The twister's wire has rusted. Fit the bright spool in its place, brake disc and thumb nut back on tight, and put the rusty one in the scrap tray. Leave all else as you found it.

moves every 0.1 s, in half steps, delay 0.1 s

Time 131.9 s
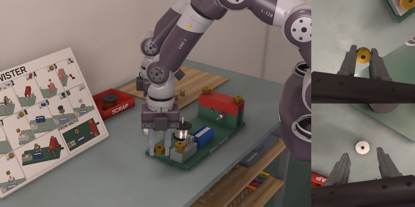C526 R498686613501600500503500400056e549581610 L505676540500600499600500505028e546564529

R500526500
R502512499
hold
hold
hold
R502506499500500500493
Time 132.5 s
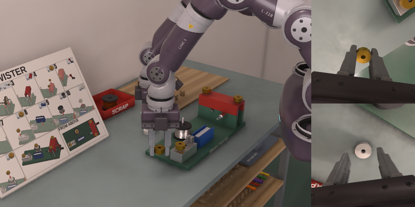C526 R498693613500600500503500400056e547586610 L505676540500600499600500505028e546564529

R500516500
R500526500500502500500
R501530502
R502526499
R502518499
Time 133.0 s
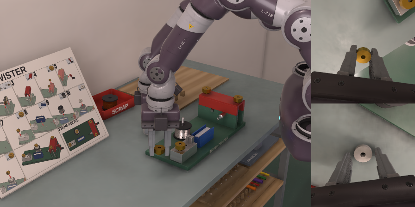C526 R497698613500600500502500400049e545590610 L505676540500600499600500505028e546564529

hold
hold
R503500501500500500484
hold
hold
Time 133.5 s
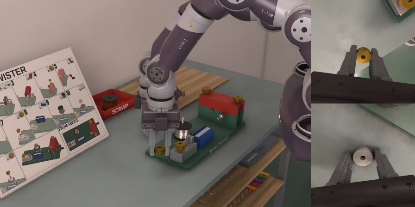C526 R497700613500600500502500400037e545592610 L505676540500600499600500505028e546564529

R502500499
R502500499500500500494
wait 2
R502486499
R502472499
R502452499
R504440500
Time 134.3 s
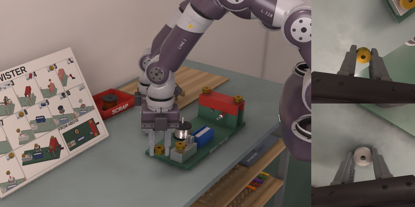C526 R497697613500600500502500400037e545590610 L504676540500600499600500505028e546564529

R505436497
R511438495
R523444489
R534448483
R538454482
